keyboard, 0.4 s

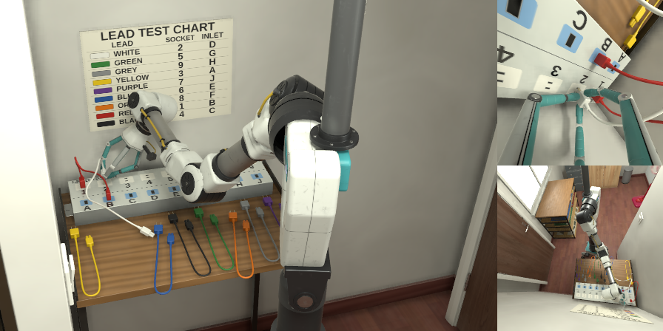R -391 1217 1747, -59 81 -3, -77 -58 -26, 15, tips 0 -7 195, 15 6 197, -17 8 198. Base. Camera 2116, 2 56 83, 100 -3 0

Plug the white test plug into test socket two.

> f4 x15 thumb 0 0 1 index 0 1 0 middle -1 0 0
